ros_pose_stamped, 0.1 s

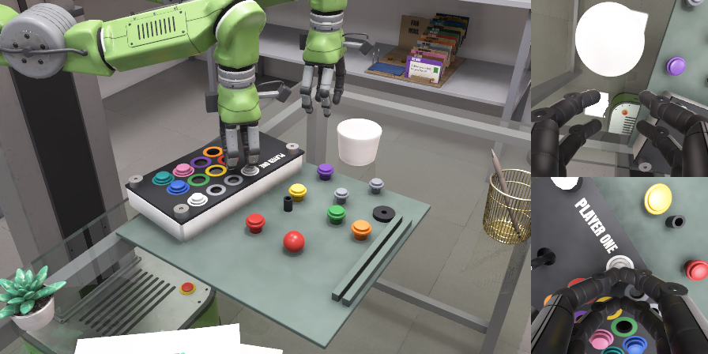R 440 18 78, -2 -1 -100, 73 -68 -1, 0, tips 18 -5 147, 18 6 146, -18 6 146, -18 -5 146. L 494 229 119, 0 0 -100, 16 -99 0, 40, tips 19 28 147, 18 -28 147, -18 -28 147, -18 28 147. Base. Camera 912 -600 551, -47 69 -55, 84 55 -2
right_pose: {position: {x: 0.4397, y: 0.0179, z: 0.0775}, orientation: {x: 0.917, y: 0.399, z: -0.010, w: 0.002}}
right_gripper: {position: 0.0000}
right_thumb: {thumb_x: 0.0181, thumb_y: -0.0049, thumb_z: 0.1466}
right_index: {index_x: 0.0184, index_y: 0.0060, index_z: 0.1465}
right_middle: {middle_x: -0.0184, middle_y: 0.0063, middle_z: 0.1461}
right_ring: {ring_x: -0.0184, ring_y: -0.0049, ring_z: 0.1463}
left_pose: {position: {x: 0.4942, y: 0.2290, z: 0.1188}, orientation: {x: -0.997, y: -0.079, z: 0.000, w: 0.001}}
left_gripper: {position: 0.0399}
left_thumb: {thumb_x: 0.0188, thumb_y: 0.0277, thumb_z: 0.1469}
left_index: {index_x: 0.0184, index_y: -0.0282, index_z: 0.1466}
left_middle: {middle_x: -0.0184, middle_y: -0.0279, middle_z: 0.1465}
left_ring: {ring_x: -0.0184, ring_y: 0.0278, ring_z: 0.1467}
base: {forward: 0.0000, left: 0.0000, turn_left: 0.000}

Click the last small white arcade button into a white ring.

right_pose: {position: {x: 0.4387, y: 0.0181, z: 0.0748}, orientation: {x: 0.917, y: 0.398, z: -0.016, w: 0.004}}
right_thumb: {thumb_x: 0.0183, thumb_y: 0.0055, thumb_z: 0.1420}
right_index: {index_x: 0.0184, index_y: -0.0084, index_z: 0.1399}
right_middle: {middle_x: -0.0184, middle_y: -0.0064, middle_z: 0.1405}
right_ring: {ring_x: -0.0184, ring_y: 0.0084, ring_z: 0.1399}
left_pose: {position: {x: 0.4966, y: 0.2265, z: 0.1199}, orientation: {x: -0.997, y: -0.075, z: 0.001, w: 0.001}}
left_gripper: {position: 0.0397}
left_index: {index_x: 0.0184, index_y: -0.0281, index_z: 0.1466}
left_middle: {middle_x: -0.0184, middle_y: -0.0269, middle_z: 0.1466}
left_ring: {ring_x: -0.0184, ring_y: 0.0277, ring_z: 0.1468}
base: {forward: 0.0001, left: 0.0000, turn_left: 0.000}
